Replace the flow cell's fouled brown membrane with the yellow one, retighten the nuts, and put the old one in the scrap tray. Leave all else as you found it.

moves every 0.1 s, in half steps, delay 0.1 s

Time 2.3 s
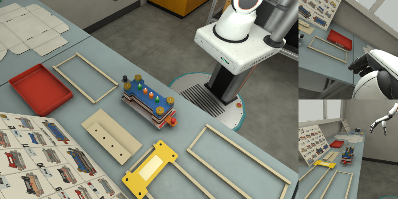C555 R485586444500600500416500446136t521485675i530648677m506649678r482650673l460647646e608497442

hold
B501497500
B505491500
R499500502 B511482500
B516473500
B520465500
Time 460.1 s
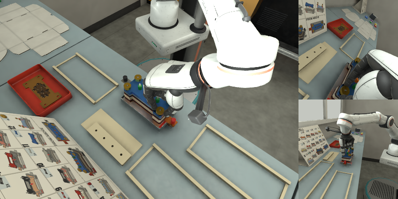C555 R512617324500600500419499559012t520543677i522590679m509564590r486561580l469559573e531552411

Rr500499506
Rm500502505r500500505l500500504
Rm500500503r500500503l500500502
Rm500500503r500500503l500500502
Rm499500503r500500503
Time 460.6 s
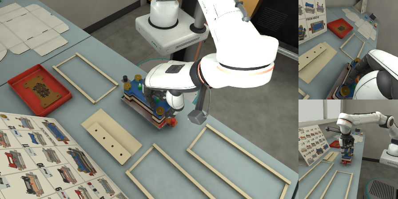C555 R512617324500600500419500559018t521539677i522594678m509563601r486558590l469557582e531552411

R499492502m499500503r500499502l500499502
R499478504r500499502
R499464504500498500500l501499501
R496454505500492500500m500500501
R494456509500482500500
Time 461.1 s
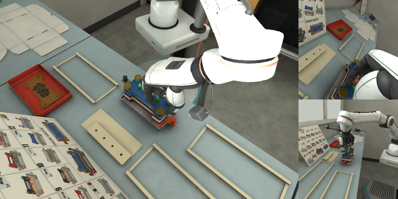C555 R512612324500600500419500558018t521539677i522595678m509562605r486557594l469555584e530551411

R491468512500468500500
R488482515500458500500
R485490517500452500500
R485494517498444501500
R483496518498436501500
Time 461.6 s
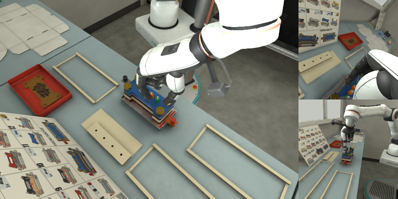C555 R509606326500600501404500529018t521539677i522595678m509562605r486557594l470555585e530536424

R482496522498430499500
R479496523498426499500
R477496525498424499500
R477498525498424499500
R477498523496426499500
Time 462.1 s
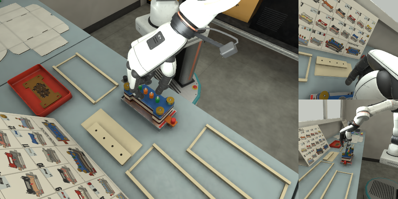C555 R503605332500600502407500463018t521539677i522595678m509562605r486557594l470555585e525518448

R477498523496426499500
R480496521496436499500
R483496516496448499500
R484498514498452499500
R484498514499454498500
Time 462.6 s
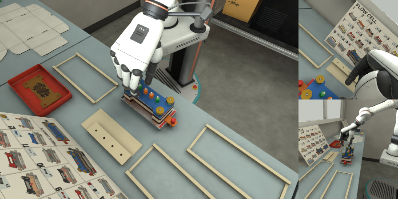C555 R498605337499600501448500415018t521539677i522595678m509562605r486557594l470555585e520512466

R484498514499458498500
R484498512499462498500
R486498513499462498500
R486498513499462498500
R486498515498460499500
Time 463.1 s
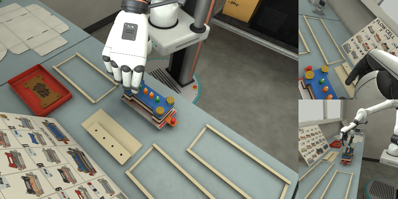C555 R494606340499600500486500401018t521539677i522595678m509562605r486557594l470555585e518511469

R486498513499460498500
R486498513501458498500
R484498514501452498500
R483498516501448498500
R481500516501442498500
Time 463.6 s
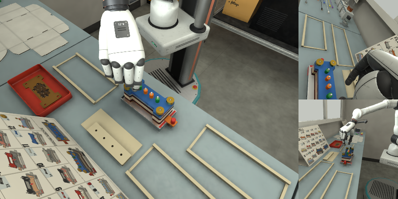C555 R490605343499600500526500404018t521539677i522594678m509562605r486557594l470555585e514512466

R479504517501434496500
R478510519501436496500
R483522516503450497500
R491530510503468497500
R495536505502484499500
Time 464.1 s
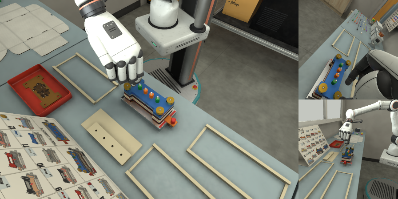C555 R485608347500600499573499432018t521539677i522595678m509562605r486557594l470555585e505517455

R497534503
R501530504
R501522504
R501510502
R501500502
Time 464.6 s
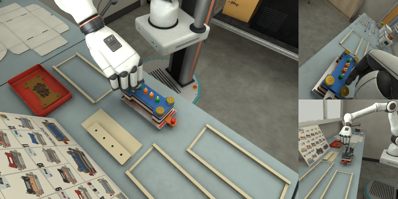C555 R484617348500600500578500437018t521539677i522595678m509562605r486557594l470555585e502519450

hold
hold
Rt501505500i500496500
Rt500510500i500491500
Rt500508500
Rt500506499i500495499m500500499r500500499l500500499
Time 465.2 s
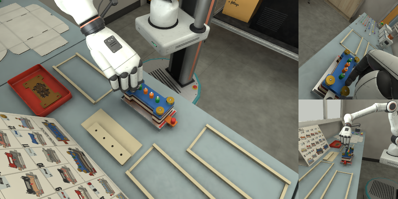C555 R484617348500600500578500437011t521543677i522590678m509562606r486557594l470555584e503519450

Rt501515495i502486495m500500496r500500496l500501497
Rt503524491i504478491m500499495l501500496
Rt503527491i505475491m500500495r500500496l501501496
Ri504475491m500500495r500500496l501501496
R501496502500508500500t503526491m500500496r500500496
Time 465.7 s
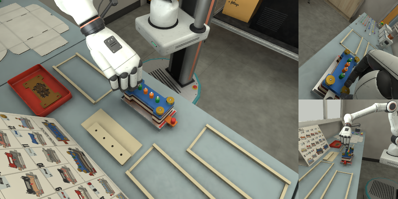C555 R484617348500600500578500437004t521548676i523585677m509561601r486557590l470556581e502520450

R501498502500524500500m500500496r500501496l500501497
R501498502500544500500m500500496r500501496l500501497
R501498502500562500500
R501498502498572501500m500500496r500501496l500501497
R501496502497564503500m500500496l500501497
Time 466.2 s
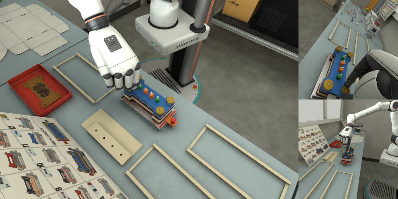C555 R484617348501600501554500416004t520548676i522584677m509562594r486558584l470558575e507516457

R501496502497552503500
R501498502499546502500t505527491i504476491m500501497r499502498l500501499
R501498504499546502500
R501498504499544502500
R501498504499538502500
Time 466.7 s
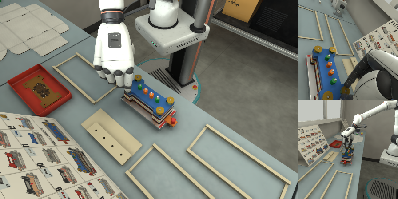C555 R485617348501600500505500400006t520547676i522586678m509563589r486560580l469559573e514512468

R501500502499536502500
R499500502499536502500
R501498502501534502500
R501500502501534502500
R499500502501536502500
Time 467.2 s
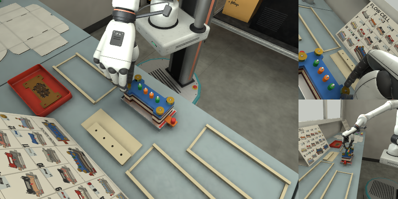C555 R485617348501600500469500405007t519547676i522586678m509563589r486560580l469559572e518511471

R499498504501538502500
R499500504501540502500t507528491m500501500r500501499
R499500502501540502500
R499498502501540502500
R499498502501542502500
